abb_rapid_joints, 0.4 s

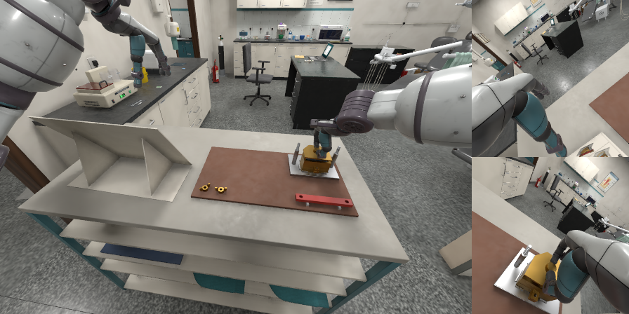R joints 140 36 -124 101 64 -48 70, 835 -118 93, 3 -3 -100, 99 14 3, 7, tips 25 39 133, 26 79 135, 8 56 78. L joints 96 61 -30 100 66 -98 23, 737 459 348, 0 0 -100, -100 0 0, 119, tips 21 14 152, 30 -130 154, 6 -130 154. Torso joints 424. Camera 224 24 508, 74 23 -63, 29 -96 0
T_ROB_R: MoveAbsJ [140.2,36.0,-124.3,100.5,64.2,-48.0,70.1], vmax, fine, tool0;
T_ROB_R: g_MoveTo 7.2;
T_ROB_R: Set_thumb [24.9,39.5,132.9];
T_ROB_R: Set_index [26.1,78.7,134.8];
T_ROB_R: Set_middle [8.4,55.6,78.3];
T_ROB_L: MoveAbsJ [96.3,61.1,-30.0,99.7,66.4,-98.0,22.9], vmax, fine, tool0;
T_ROB_L: g_MoveTo 119.0;
T_ROB_L: Set_thumb [21.4,13.5,151.9];
T_ROB_L: Set_index [29.9,-129.6,153.6];
T_ROB_L: Set_middle [5.8,-130.1,154.5];
Set_torso [424.0];

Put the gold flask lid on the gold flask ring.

T_ROB_R: MoveAbsJ [140.2,35.2,-124.6,100.1,64.5,-48.9,68.3], vmax, fine, tool0;
T_ROB_R: g_MoveTo 0.0;
T_ROB_R: Set_thumb [27.6,59.5,122.1];
T_ROB_R: Set_index [29.3,60.1,125.3];
T_ROB_R: Set_middle [8.4,55.6,78.2];
T_ROB_L: MoveAbsJ [96.3,61.1,-30.0,99.8,66.4,-98.1,23.0], vmax, fine, tool0;
